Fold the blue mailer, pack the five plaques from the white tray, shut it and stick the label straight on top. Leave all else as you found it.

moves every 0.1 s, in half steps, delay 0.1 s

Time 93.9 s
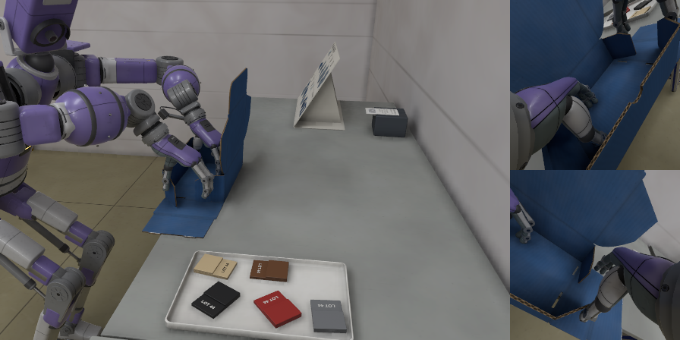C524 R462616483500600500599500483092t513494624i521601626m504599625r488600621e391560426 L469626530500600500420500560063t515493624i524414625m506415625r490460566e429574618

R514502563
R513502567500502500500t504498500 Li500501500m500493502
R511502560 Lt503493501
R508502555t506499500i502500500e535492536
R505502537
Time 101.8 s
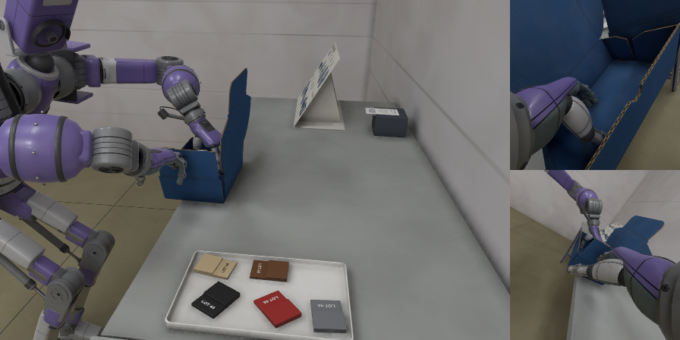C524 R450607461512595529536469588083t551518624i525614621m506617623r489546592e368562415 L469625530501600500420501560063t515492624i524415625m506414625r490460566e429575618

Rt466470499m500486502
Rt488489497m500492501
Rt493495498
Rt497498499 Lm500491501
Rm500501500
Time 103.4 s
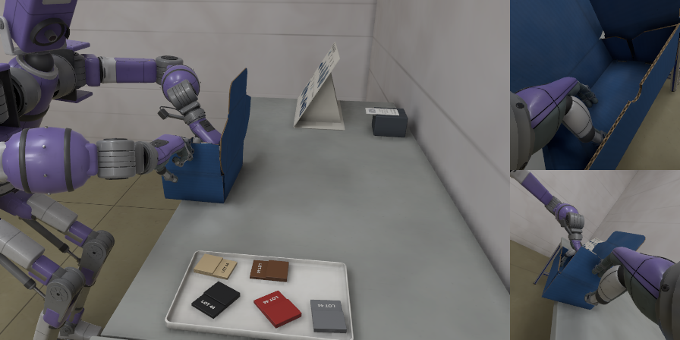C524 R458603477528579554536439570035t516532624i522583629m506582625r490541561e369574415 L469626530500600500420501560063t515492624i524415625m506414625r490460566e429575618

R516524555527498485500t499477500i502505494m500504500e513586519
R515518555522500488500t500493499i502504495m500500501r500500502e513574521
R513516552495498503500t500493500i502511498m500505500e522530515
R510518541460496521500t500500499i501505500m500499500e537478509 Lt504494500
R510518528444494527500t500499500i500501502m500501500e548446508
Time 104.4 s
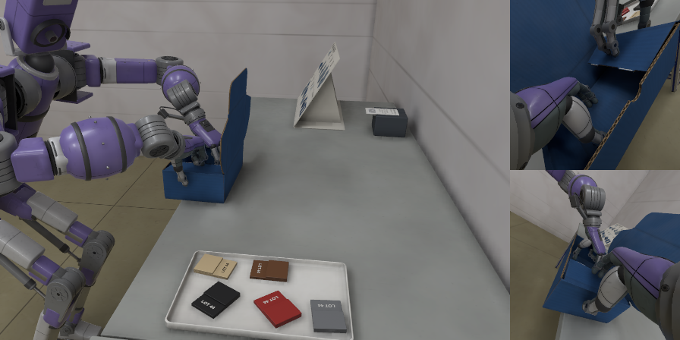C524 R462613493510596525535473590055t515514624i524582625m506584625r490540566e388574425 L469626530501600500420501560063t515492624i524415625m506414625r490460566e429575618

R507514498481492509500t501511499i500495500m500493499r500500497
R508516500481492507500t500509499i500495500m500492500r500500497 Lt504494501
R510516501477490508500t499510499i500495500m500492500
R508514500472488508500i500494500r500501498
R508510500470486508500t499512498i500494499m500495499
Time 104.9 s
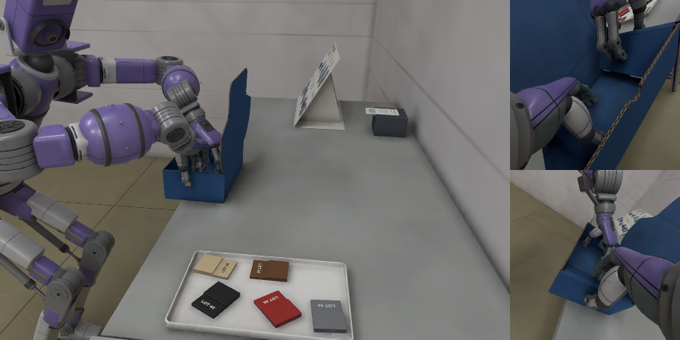C524 R463616492502600505528495596036t516523624i523572625m506574624r490540561e396570430 L469625530501600500420501560063t515492624i524415625m506414625r490460566e429574618

R508508500468486509500t499513497i500494499m500495499e538470535
R508508500472488508500t499513497i499494499m500494499e534468533
R507506498479492506500t498513497i499493499m500494500e520478523
R505504497487494502500t498514497i499493499m500495500
Rt498514496i500492498m500494499
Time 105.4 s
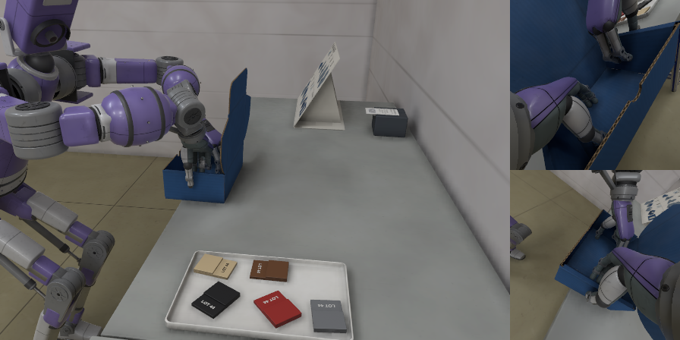C524 R463617490496598480518520596023t517530623i523567624m506568624r490541560e403564437 L469625530501600500420501560062t515492624i524415625m506414625r490460566e429574618

R505502497t498515496i500491498m500493498
R505502497t498516495i499491498m500493498r500500499
R505502497t498517495i499490498m499492498
R504502495t498518494i499489497m499490497
Rt499519493i499488497m499489497
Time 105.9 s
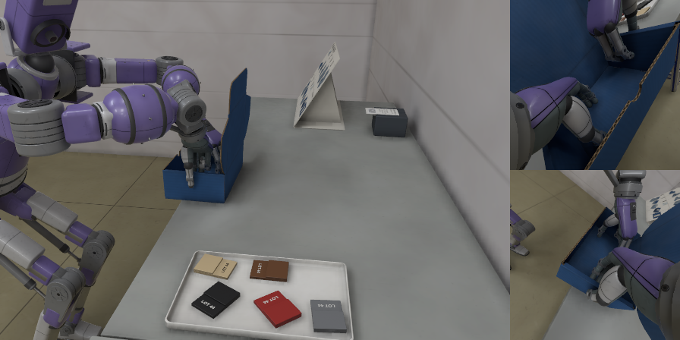C524 R463617490497598479517521596018t516533623i524565625m506567625r490541559e403564437 L469625530501600500420501560062t515492624i524415625m506414625r490460566e429574618

Rt499521492i498487496m500488496
R504502495509500499500
R503500490521500498500t499522491i498486496m500487495r500501499 Lm501492502
R504498487528500496500t499524490i498485495m499486494
R504496487529500494500 Lt503495501
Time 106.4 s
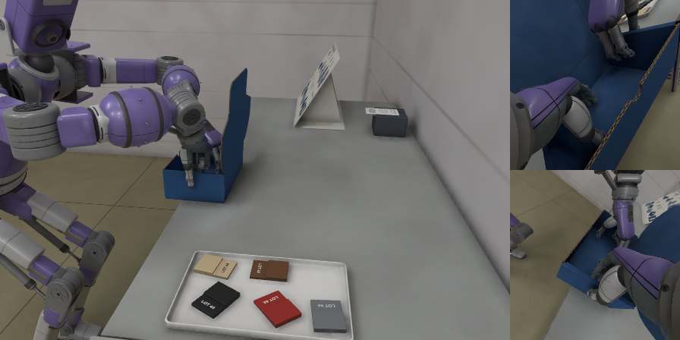C524 R463617489499600492518508598015t515535623i523564625m507565625r490542558e399567433 L469625530501600500420501560062t516491625i524415625m507414625r490460566e429574618

R503498490520500496500t501524490i498483494m499485494
R502498494511500499500t502525489r500500499
R503498497t502525489i498482494m500485494 Lt501497500m500494501
Rt502526488i498481493m499484493 Lt501498500m500495501
Rt502527488 Lm499495501
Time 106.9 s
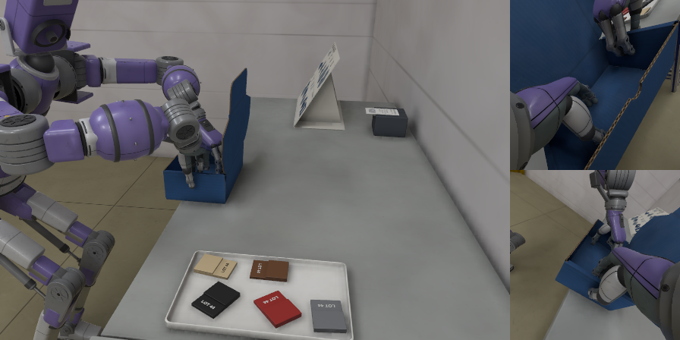C524 R463616488500600501518499598014t515536623i523564625m506564625r490542557e397570431 L469625530501600499420501560062t517490625i524415625m507413626r490460566e429574618

Rt503528487i498481493m499483493r500500499 Lt500498500m499496501
Rt503529486m500483492
Rt503530485i498480492 Lt500499500
R502502499 Lm500497501
Rt503531485i497479492m499482491r500501499
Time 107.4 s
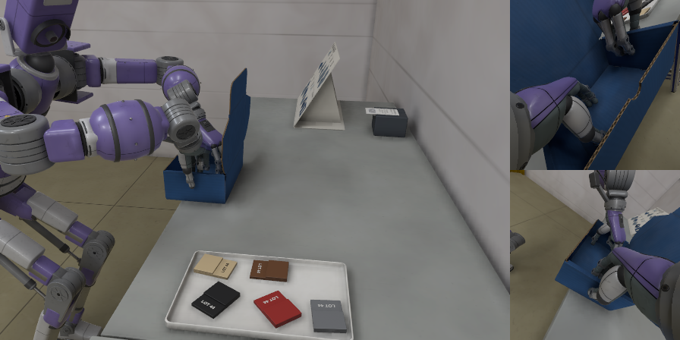C524 R464616488500600501518499598013t515536623i525563625m507564625r490542557e397570431 L469626530501600499420501560062t516491624i524415625m506413625r490460566e429575618

hold
Lt499499501m500497502
R502502501500500500500
R504502501i496484493m498487494 Lm500498502
Rt504531484i497485494m498488495 Lt499499500
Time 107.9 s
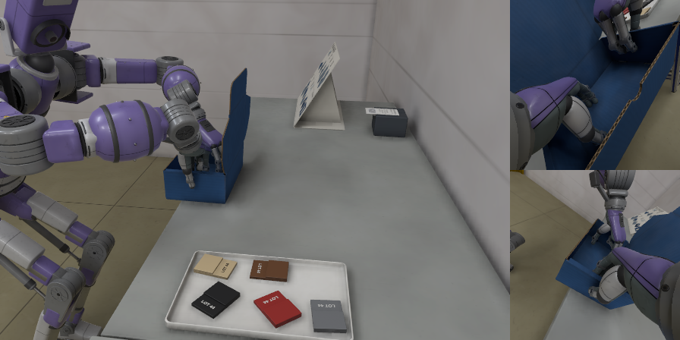C524 R463616488500600501519499598003t515539622i523557623m507557622r490543556e397570431 L469625530501600499420501560062t516491625i524415625m506414626r490460566e429575618

hold
Rt503526488i498487495m499490496 Lt499500500m500498501
Rt501510496i498495498m500496498
Rt500500499i499500499m501500499
Rt500499499i500501499m501501499
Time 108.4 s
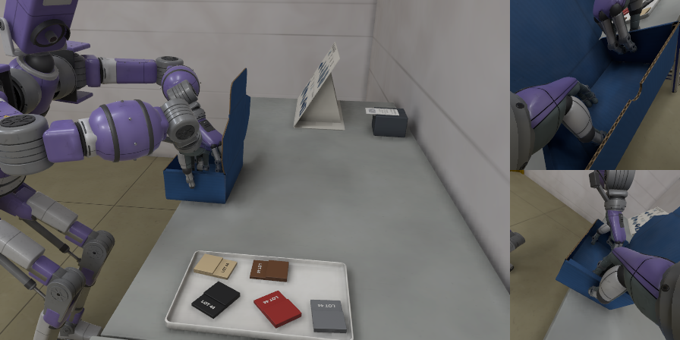C524 R463616488500600501518499598007t515536623i523557624m507558623r490543556e397570431 L469625530501600499420501560063t515491624i524415625m506413625r490460566e429575618

Rt500499500i500502500m500502500 Lm500499501
Rt500499500i500503500m500503500
Rt500495500i500506500m500506500r500499501
Rt500492501i500506501m500506502r500498505 Lm501499501
Rt500492501i501505501m500505502 Lt498500501
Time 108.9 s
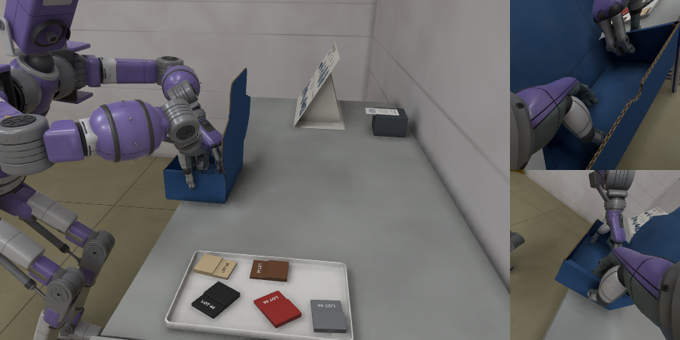C524 R464616488500600501518499598018t515531623i523563624m507564623r490542557e397570431 L469626530501600499420501560063t516491624i524415625m506413625r490460566e429575618

Ri501504501m500503502r500499505
Rt500498501i501503501m500502501r500499505 Lm500500501
R503506503491498503500r500499505 Lt498501500
R505512506478498504500
R506518508472498504500
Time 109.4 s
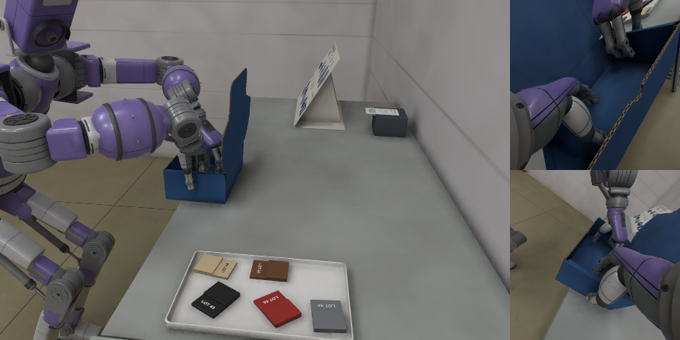C524 R464617488499600494518506598027t515526624i524568625m507567625r490540564e399568433 L469625530500600500420501559063t515492625i524415625m506414625r490460566e430574617

R506522508471498506500m500501500r500500503
R506526506470500508500 Lt498501500
R506528506470500508500
R505518504482500505500r500500502 Lm501501501
hold
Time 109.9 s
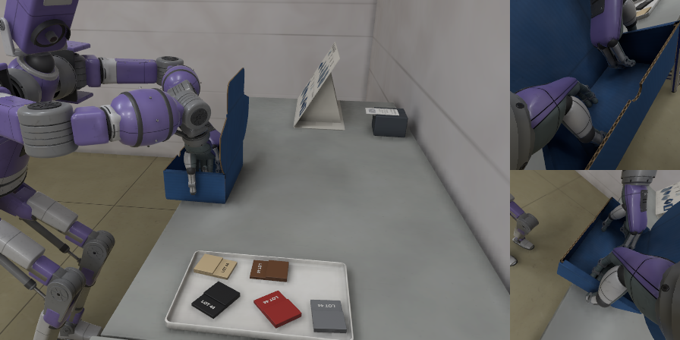C524 R464622489495595469516531594027t515526624i524568625m507568625r490540567e406565440 L470626530500600499420501559063t516492624i524415625m506414625r490460566e430575617

Rr500500499 Lt497500501
Rt500503500i500498500m500498500r500500499
R504502499t500505500i500495500m500495500
Rt500505500
Rt500499500i500495500m500495500
Rt500498500i500495500m500495500 Lt499499500i500501500m500502500
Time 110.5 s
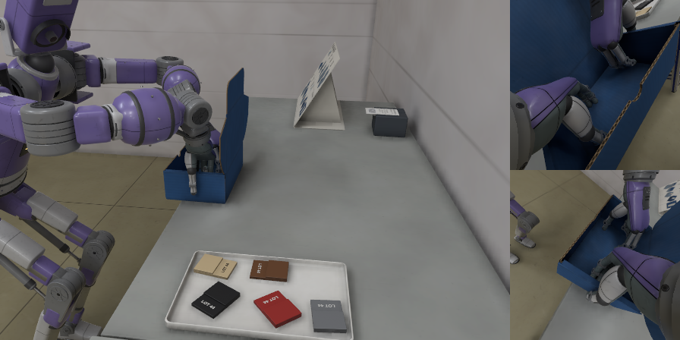C524 R465621489495595469516531594019t515530625i524563625m507564625r490540566e406565441 L470625530500600500419500559063t516492625i524415625m506414625r490460566e430574617

Ri500495500m500495500 Lt499494500i500504500m500504500r500500498
Ri500495500m500495500 Lt500491499i500505500m500505499r500500497
Ri500495500m500495500 Lm500505500r500500497
Ri500495500m500495500 Lt500493500i500502500m500504500r500500497
Ri500494500m500495500 Lt500495500i500501500m500500501r500500497
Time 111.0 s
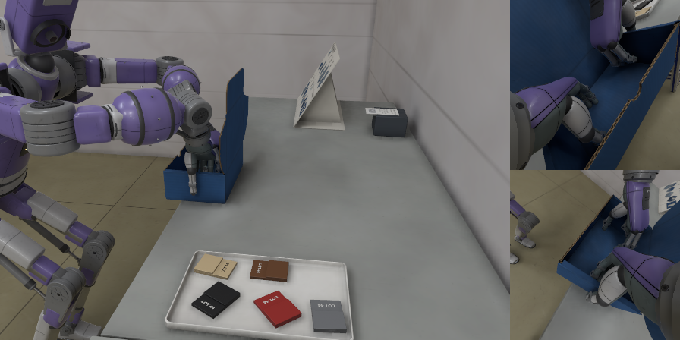C524 R465621489495595469516531594014t515527625i524556626m507556625r490540566e406565441 L469626530500600499420500559060t516491624i524416625m506418625r490460563e429575618

Rt500503500i500497500m500499500 Lt499497500m500499500
Rt501517496i498494497m499495497r500500499 Lr500499499
Rt503531489i496488494m498488493r500500497 Lt499498500i500500501
Rt505539481i495482490m498483489 Lm500498501r500500501
Rt505536482r500500497 Lt500499501r500500502
